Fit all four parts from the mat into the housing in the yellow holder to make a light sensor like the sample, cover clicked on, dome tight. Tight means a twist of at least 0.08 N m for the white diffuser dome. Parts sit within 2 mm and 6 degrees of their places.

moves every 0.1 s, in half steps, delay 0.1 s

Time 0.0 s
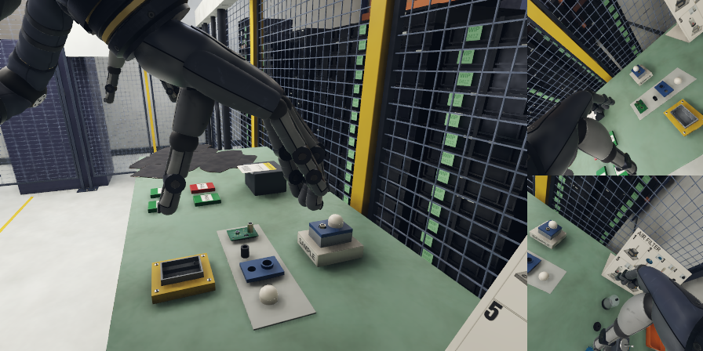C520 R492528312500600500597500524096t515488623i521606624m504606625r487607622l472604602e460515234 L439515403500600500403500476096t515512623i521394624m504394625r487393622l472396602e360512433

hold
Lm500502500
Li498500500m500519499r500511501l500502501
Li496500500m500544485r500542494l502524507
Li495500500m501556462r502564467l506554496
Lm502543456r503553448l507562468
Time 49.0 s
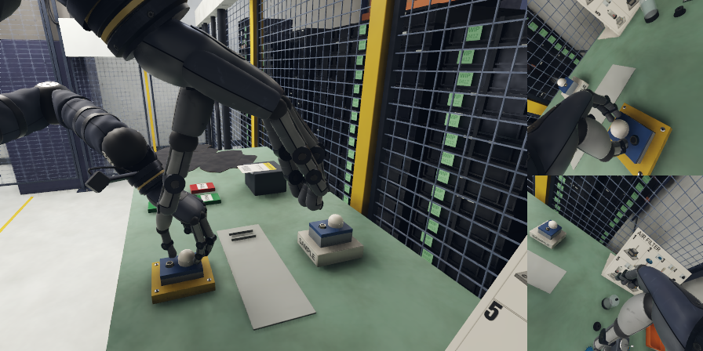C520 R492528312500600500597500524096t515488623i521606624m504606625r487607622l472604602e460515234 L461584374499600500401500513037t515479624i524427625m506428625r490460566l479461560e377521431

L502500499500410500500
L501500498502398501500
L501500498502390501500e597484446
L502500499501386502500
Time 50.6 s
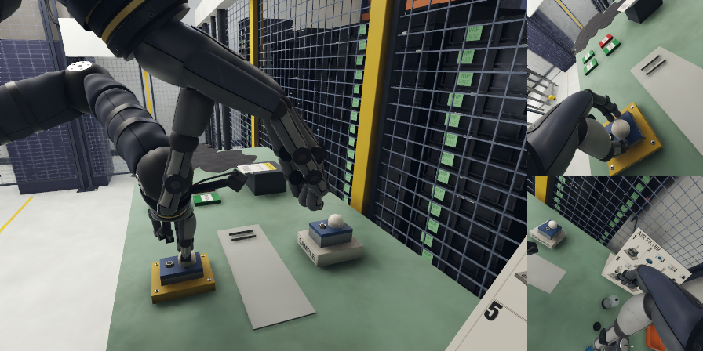C520 R492528312500600500597500524096t515488623i521606624m504606625r487607622l472604602e460515234 L461584374500600500527500404037t515479624i524427625m506428625r490460566l479461560e415511402

hold
Lt500496500i500505500m500504500
Lt500496500i500505500m500504500
Lt500496500i500505500m500504500
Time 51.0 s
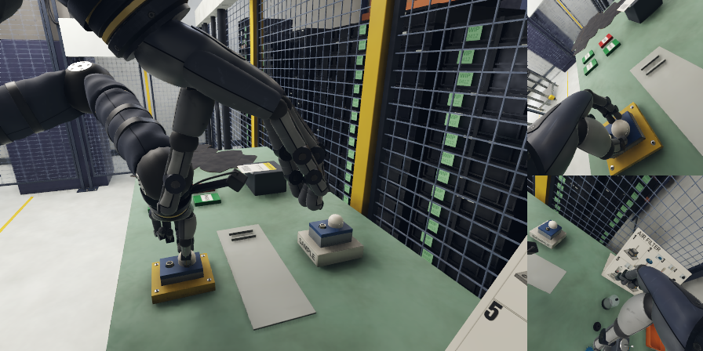C520 R492528312500600500597500524096t515488623i521606624m504606625r487607622l472604602e460515234 L461584374500600500527500404027t515475624i524432625m506432625r490460566l479461560e415511402

Lt500501500i501500500m500504501
Lt500496499i500502499m500501500
Lt501489497i499505498m500503498r500500498l500500498
Lt501484496i499507498m500504497r500500497l501500497
Lt501487497i499505499m500504498
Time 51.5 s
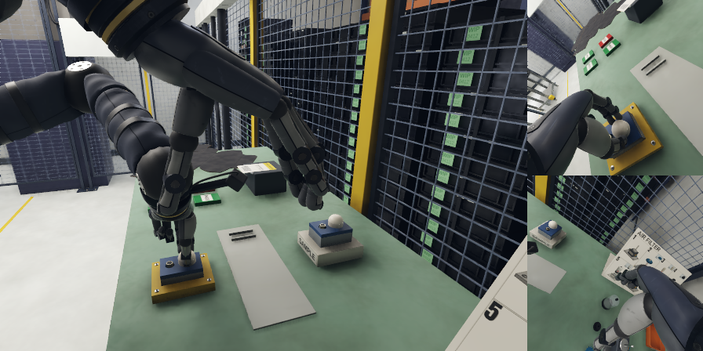C520 R492528312500600500597500524096t515488623i521606624m504606625r487607622l472604602e460515234 L461584374500600500527500404024t515473624i524434625m506434625r490460565l478461559e415511402

L500500500500518500500i499506499r500500497l501499497
L500502500500546500500r500500497e483486515
L498502501500574500500m499505498l501500498
L498502501500598500500t501488497i499507498r500500497l500500498
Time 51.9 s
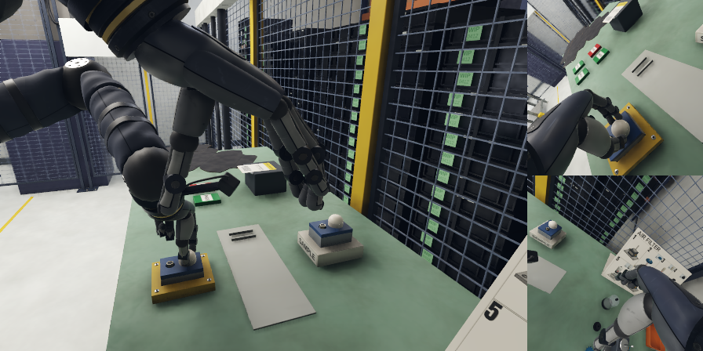C520 R492528312500600500597500524096t515488623i521606624m504606625r487607622l472604602e460515234 L461584374500600500503500400023t515472624i524434625m507434625r490460562l479460555e413510404

L498502501498610501500t501486496i499508498m500506498l500500498e435490558
L498502501498614501500t501484496i499509498m500507498r500500497l500500498
L498502501500614500500r500499497l500499498e412510568
L498502501500614500500
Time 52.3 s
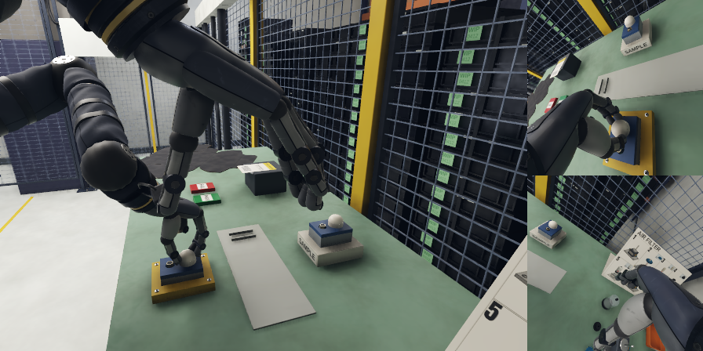C520 R492528312500600500597500524096t515488623i521606624m504606625r487607622l472604602e460515234 L461584374499600500428499431023t515472624i524434625m506434625r491460559l479460553e400508416

L498502501500604500500e415522553
L498502501498592499500r499499499l500499499e431510535
L498504501498584501500
L498504501498576501500
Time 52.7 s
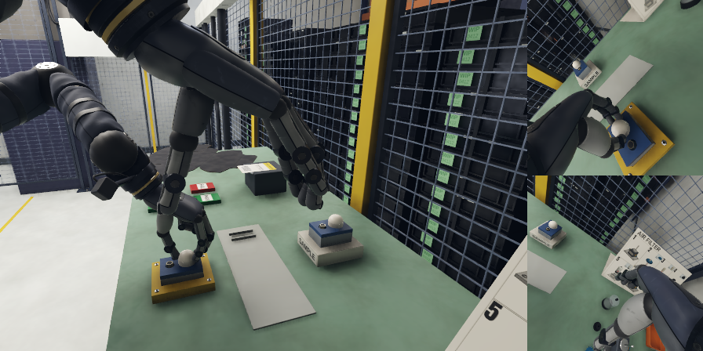C520 R492528312500600500597500524096t515488623i521606624m504606625r487607622l472604602e460515234 L461584374500600501400500500022t515472624i524434626m506433625r490459557l478459551e382511427

L499504502498566501500r500498499
L501502502498560501500e490522509
L500502500500562500500e499544511
L500502500500566500500
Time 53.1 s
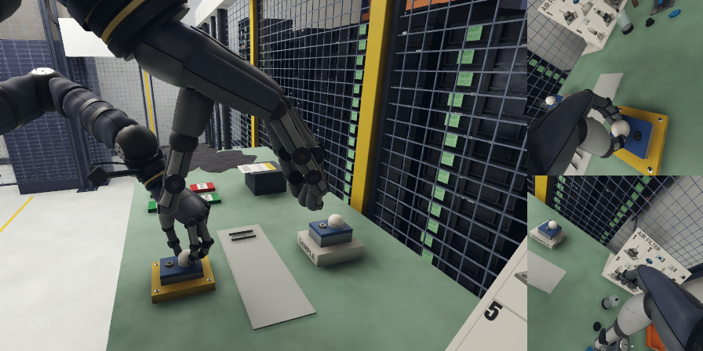C520 R492528312500600500597500524096t515488623i521606624m504606625r487607622l472604602e460515234 L461584374500600501413500549022t514472624i524434626m506434625r490457556l478459551e377514430

L501504502498568501500
L501504502499570502500
L500504500501582502500
L500504500500594500500
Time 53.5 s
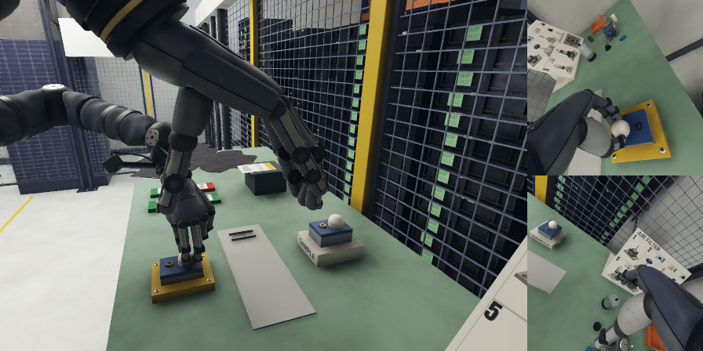C520 R492528312500600500597500524096t515488623i521606624m504606625r487607622l472604602e460515234 L461584374500600500450500587022t515472624i524434626m506434625r490457556l478459551e380523430

L500504500500602500500e576516466
L500504500501610502500
L500504500502602501500
L500504500502586501500e570502451
